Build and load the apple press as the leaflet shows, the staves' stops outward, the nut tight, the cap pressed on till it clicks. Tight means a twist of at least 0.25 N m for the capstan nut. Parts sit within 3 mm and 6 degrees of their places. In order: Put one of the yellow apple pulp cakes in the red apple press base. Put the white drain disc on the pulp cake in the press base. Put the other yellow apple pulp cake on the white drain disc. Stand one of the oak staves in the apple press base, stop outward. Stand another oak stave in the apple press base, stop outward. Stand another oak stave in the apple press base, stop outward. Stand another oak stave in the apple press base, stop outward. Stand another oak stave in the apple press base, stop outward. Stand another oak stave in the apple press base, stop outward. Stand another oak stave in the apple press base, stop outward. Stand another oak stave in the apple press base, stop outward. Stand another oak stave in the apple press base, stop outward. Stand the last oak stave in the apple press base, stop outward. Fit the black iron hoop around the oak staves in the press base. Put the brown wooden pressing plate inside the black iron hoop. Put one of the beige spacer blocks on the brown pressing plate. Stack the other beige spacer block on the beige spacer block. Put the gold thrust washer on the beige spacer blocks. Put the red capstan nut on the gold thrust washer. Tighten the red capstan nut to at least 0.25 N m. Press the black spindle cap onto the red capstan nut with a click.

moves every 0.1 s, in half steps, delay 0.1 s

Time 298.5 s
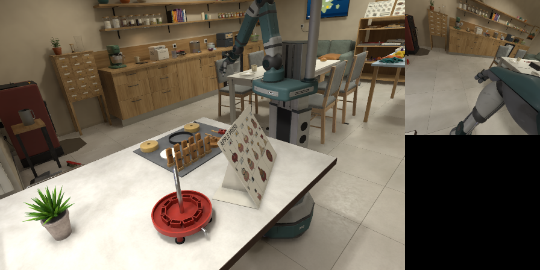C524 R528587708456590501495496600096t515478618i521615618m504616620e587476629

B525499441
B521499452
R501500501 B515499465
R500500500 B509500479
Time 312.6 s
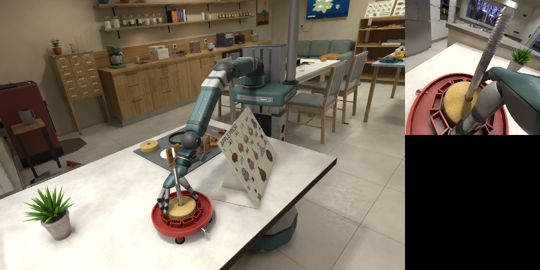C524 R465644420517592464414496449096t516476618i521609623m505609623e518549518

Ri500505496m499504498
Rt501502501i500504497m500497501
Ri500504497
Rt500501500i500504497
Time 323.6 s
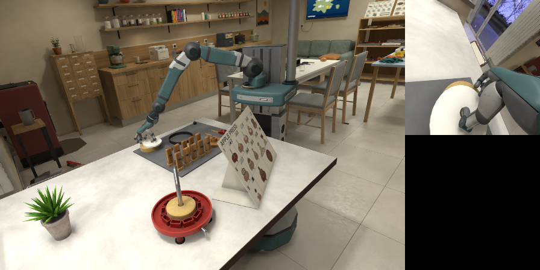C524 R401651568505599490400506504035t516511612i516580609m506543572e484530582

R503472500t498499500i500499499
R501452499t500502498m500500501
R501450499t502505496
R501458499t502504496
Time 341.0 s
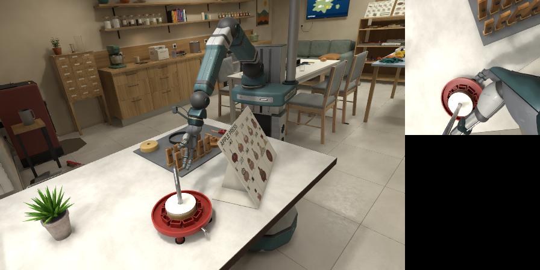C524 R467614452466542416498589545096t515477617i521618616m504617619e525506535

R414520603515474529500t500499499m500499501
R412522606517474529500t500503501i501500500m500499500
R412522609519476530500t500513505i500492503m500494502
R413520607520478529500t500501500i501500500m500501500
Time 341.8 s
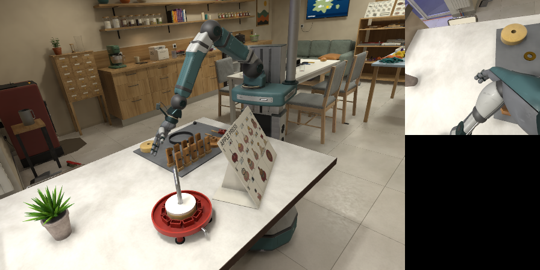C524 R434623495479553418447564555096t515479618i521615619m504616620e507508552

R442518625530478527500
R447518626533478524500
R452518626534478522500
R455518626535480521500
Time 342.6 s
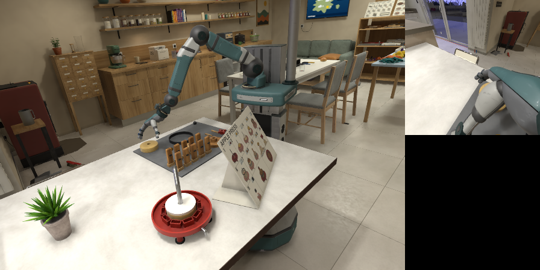C524 R412631547481580444415515550096t515478618i521615618m504616620e494512574

R470528585528486511500
R480540565520490507500
R487544539513494503500
R494542519
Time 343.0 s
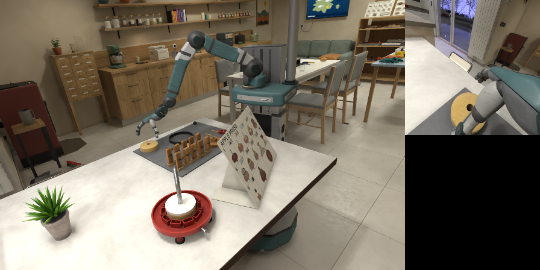C524 R406638565479589459409498542096t515478618i521615618m504616620e489518582

R499526507501500501500
R500510503
hold
hold
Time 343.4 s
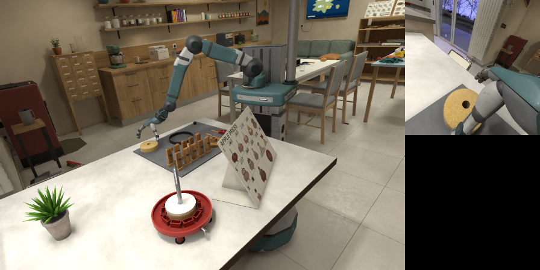C524 R405644567479590461409497541096t515478618i521615618m504616620e487523583

R500514500
R500528500
R500538500
R499540499t500505503i500497502m500495503
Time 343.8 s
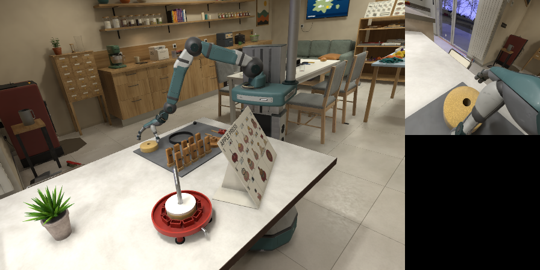C524 R405648567479590461409497541096t515478618i521615618m504616620e486525583

R501538499
R501532499i500497502m500495503
R500518500t500504503i500496503m500495503
Rt499500500m500495503
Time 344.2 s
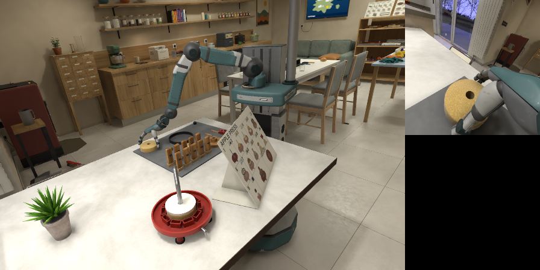C524 R405655567479590461409497541096t516480620i521612621m504610624e483532582

R499502501501498501500i500495503m500494502
Rt500503500i500493503m500494500
R499504501500500500500m500495500
Ri500499500m500495500
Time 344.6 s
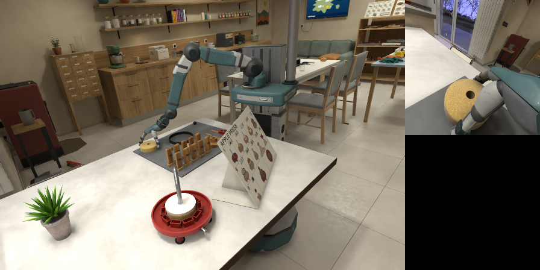C524 R405655567479590461409496541096t516481619i521608623m504603625e483532582

Rm500494500
Rt499500500
Rt499504501i500497501m500499500
Rt499514504i499491503m500496501
Rt500524506i499484504m500492501
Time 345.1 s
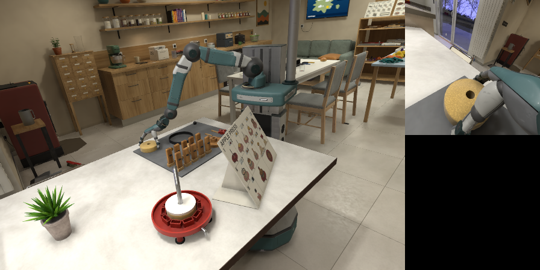C524 R405655567479590461409497541096t516481619i521607623m504600625e483532582

Rt500524505i499483504m500489501
hold
Rm500488500
Rt499520504
hold
R499500501
R499482501
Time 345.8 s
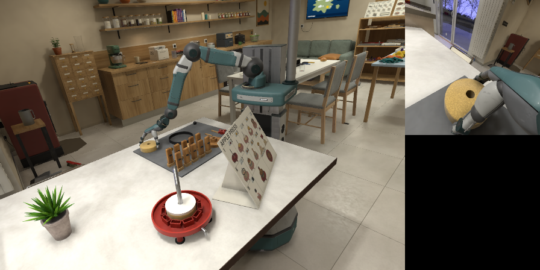C524 R405655567480590461409497541096t516486621i521605624m504601625e483532582

R497462500
R501442496
R509436487500496500500
R518444465500492500500
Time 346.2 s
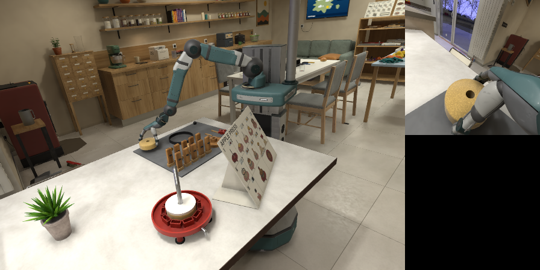C524 R405648567480590461409497541096t515486621i521605624m504601625e485526582

R528456444500488500500
R541458421500484500500
R549450405500482500500
R556444395500480500500
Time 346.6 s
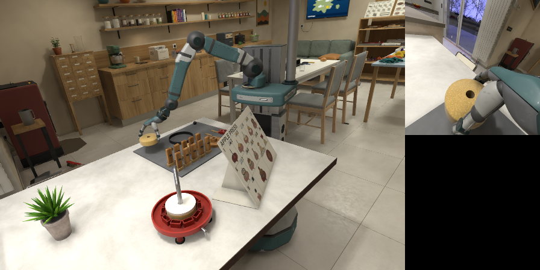C524 R411638556482590460406496533096t515486621i521605624m504601625e491517578

R558444389500478500500
R558444386500476500500
R558444386499476499500
R558444386499476499500
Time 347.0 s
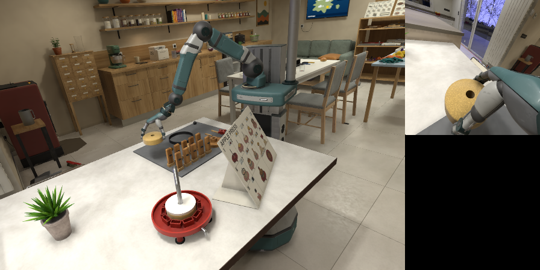C524 R423627534489590458402496518096t515486621i521605624m504601625e500506569

R560444384499476499500t500520504
R558444386499476499500
R558444386499476499500
R558442386500476500500
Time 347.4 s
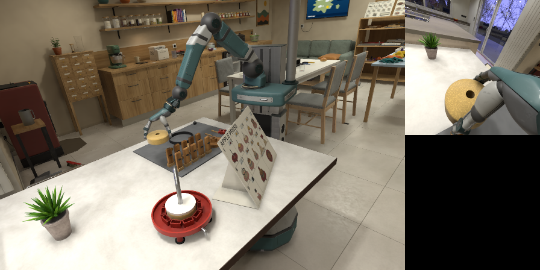C524 R436614509497590456400496499096t515486621i521605624m504601625e513498560

R558442386500476500500
R560442384499478499500
R560444384499478499500
R560446384500478500500
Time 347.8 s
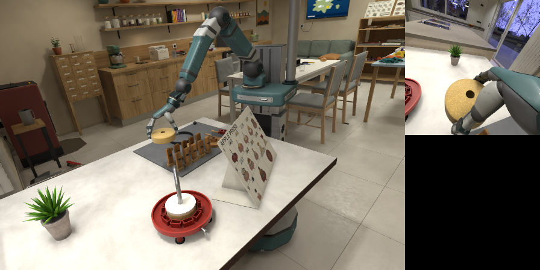C524 R448602485505590457402497483096t515486621i521605624m504601625e522494555

R555450383500478500500
R548456377500480500500t500519503i499483504
R542466371499480499500
R533476369497482500500
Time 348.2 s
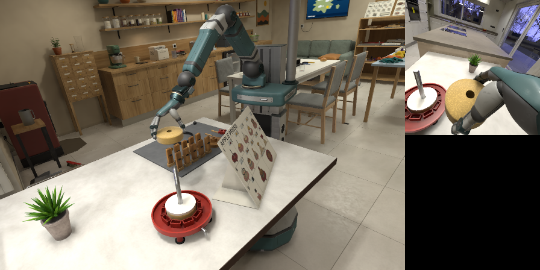C524 R458594464511590458405497469096t515487622i521605624m504601625e526495549

R524484367499484501500t500517503i499481504m501486501
R518492371500486500500
R513498380500488500500
R510500402497490500500
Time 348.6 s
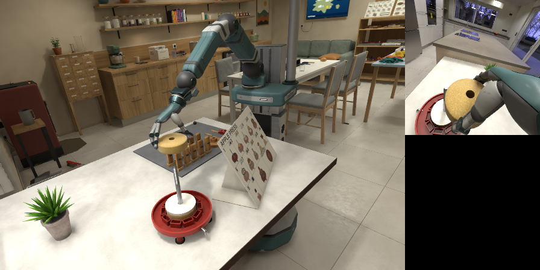C524 R463590437516590460410498457096t516488622i521605624m504602626e525505537

R507504426497494500500
R503516454497496500500
R500526476
R498520490
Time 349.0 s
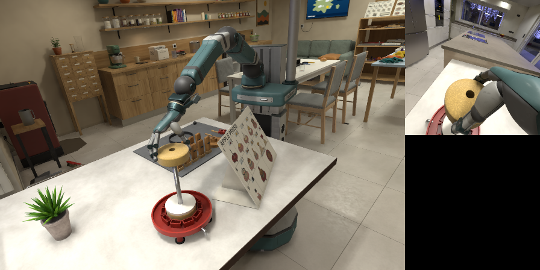C524 R465592421519590461412498453096t516487621i521605624m504601626e524516528

R500506497
Rt498518503i500483504
hold
hold
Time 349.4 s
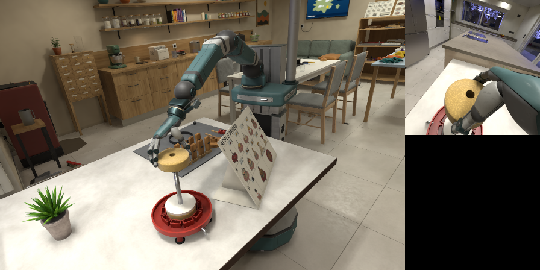C524 R465595419518590460412497453096t516487621i521605624m504601626e523519527

R500510503497502500500
R500520503494504500500
R500530503t499515502i499480504m501484500
R500536500
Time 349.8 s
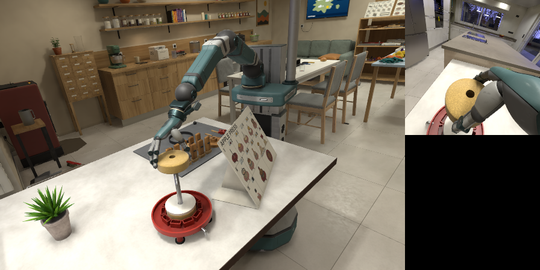C524 R465597419518589458411496454096t516488622i522607623m504603626e523519526

R499558499
R499564499
R497574500
R497576500t498515502m501482501
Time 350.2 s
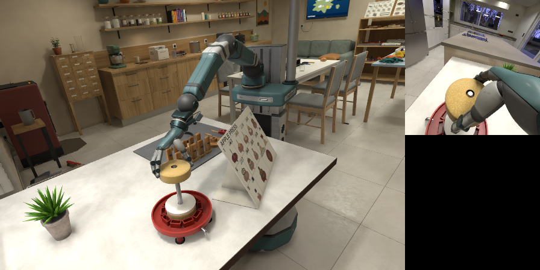C524 R465608420518589458411496454096t516488623i522607623m504604626e522524524

R497578500
R497576500
R497574500
R499566499t497514502i498479505
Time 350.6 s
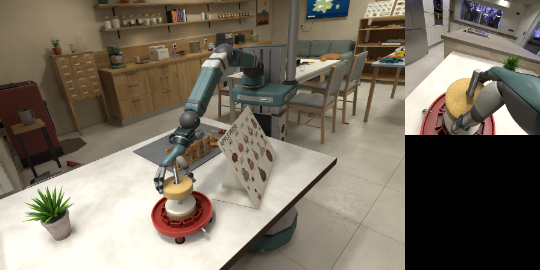C524 R465624420518589458411496454096t517487622i522607623m504604626e520534521

R499550499
R497532500
R497514500
hold
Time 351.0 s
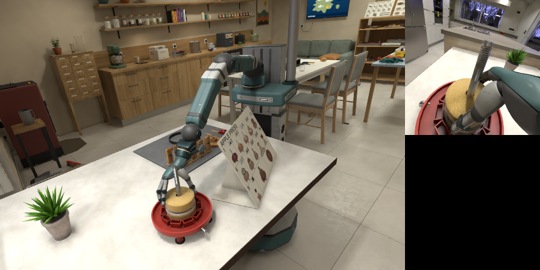C524 R465635420518589458411496454096t517487622i521607623m504603626e519542519

hold
R499506499t498506501i500489503m501491500
Rt499500500i500499500m500500501
Rt500498500i500502499m500502500
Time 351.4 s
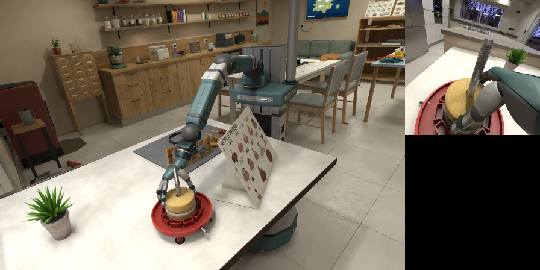C524 R465635419518589458411497454096t517486622i521608623m504604626e519542519

R499504501t500497499i500504497m500504498
Rt500493497i500510493m500509494
Rt498489493i500511493m500512493
Rt498490493i500505497m500508496
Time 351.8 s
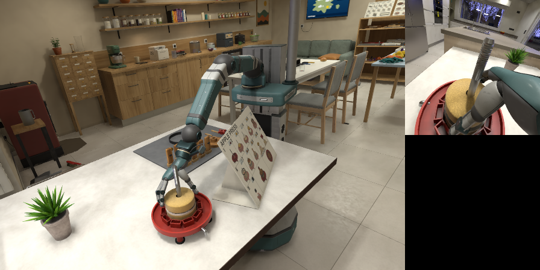C524 R465636419518589458411496454096t517480620i521614618m504610622e519542519

Rt498497497i500499501
R499500501500500500500t502503501
Ri500498502
R500500500t502503502
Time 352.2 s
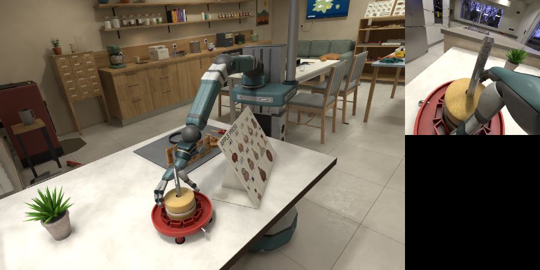C524 R465636419518589458411496454096t516475616i521616618m504616620e519542519

Rt501502501
R499488501
R498468506t499501500
R499450513t498500500
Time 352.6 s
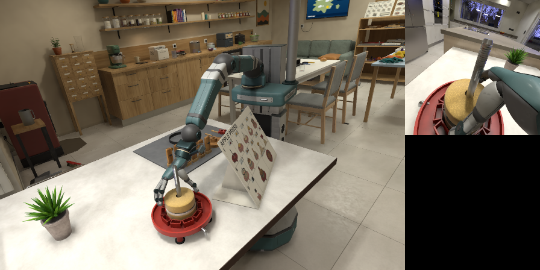C524 R465633420518589458411496454096t517478618i521616619m504616620e519540520

R504442520503500500500t498500500
R515442532506498500500
R531442546510496498500
R546438562514492499500
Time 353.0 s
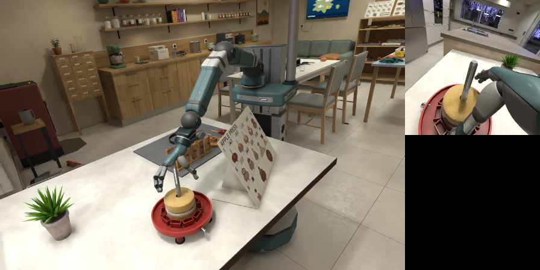C524 R467623425518590460412497453096t515478618i521616619m504616620e520530523

R557428574518490497500
R566420582521488497500
R569418585521486497500
R569420585521486497500
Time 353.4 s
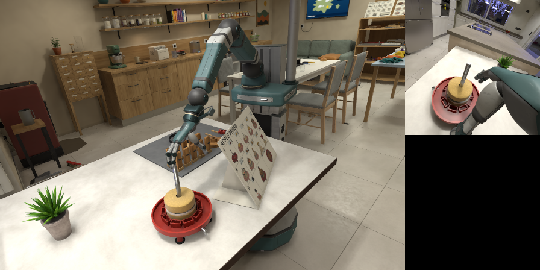C524 R479607442521594472415504447096t515478618i521616619m504616620e527508532

R566418585521486497500
R564422581520486496500
R560430574518488497500
R547444558515490498500
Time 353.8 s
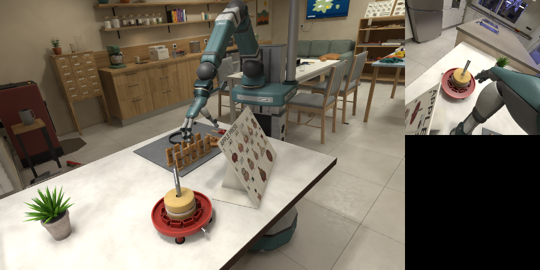C524 R494589462524596488421512440096t515478618i521616619m504616620e540487551

R534458540511492496500
R521476524508496497500
R509490511
hold
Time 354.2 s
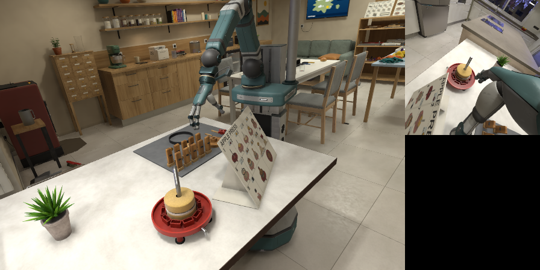C524 R499584468526596494423517438096t515478618i521616619m504616620e544484557

hold
R501500499
hold
hold
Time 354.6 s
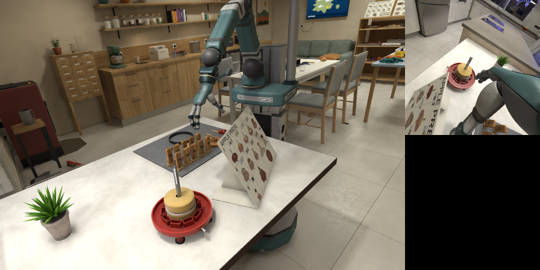C524 R499583468526596494423517438096t515478618i521616619m504616620e544483557

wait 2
B499500502
B495500509
B488500519
B482500528
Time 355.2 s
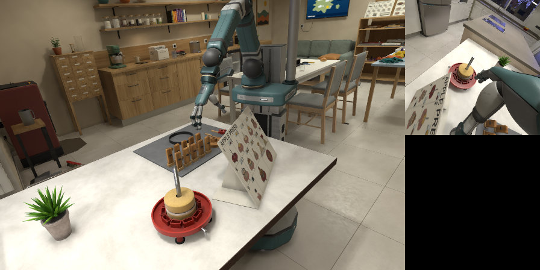C524 R502584468527596495425517437096t515478618i521616619m504616620e545483557

R506496502500498500500 B476499537
B471499546
B466498553
R501500501 B461498560
